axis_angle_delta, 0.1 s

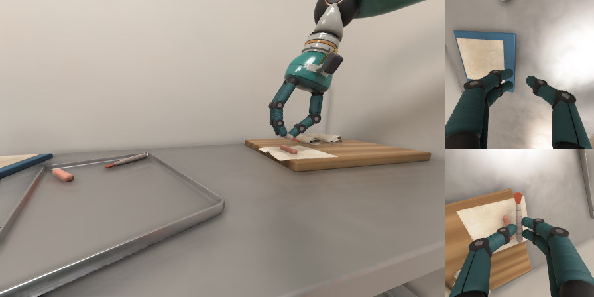R 488 -268 921, 8 30 -95, 25 92 31, 7, tips 0 -13 146, 12 11 147, -12 11 147. L 507 308 936, 19 0 -98, -98 1 -19, 21, tips 0 20 145, 12 -19 146, -12 -18 147. Base. Head -18 12. Camera 184 -29 959, 93 -30 -21, -31 -95 0

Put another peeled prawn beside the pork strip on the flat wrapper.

right position: 1.3 -2.1 -1.0; rotation: 0.37 -0.11 0.92 4.6; gripper: 0.0; thumb: 0.0 0.6 -0.3; index: 0.0 -0.3 -0.1; middle: 0.0 -0.5 -0.2
left position: 0.0 0.0 0.0; gripper: 2.2; thumb: 0.0 0.0 0.0; index: 0.0 0.0 0.0; middle: 0.0 0.0 0.0
base: 0.0 0.0 0.0
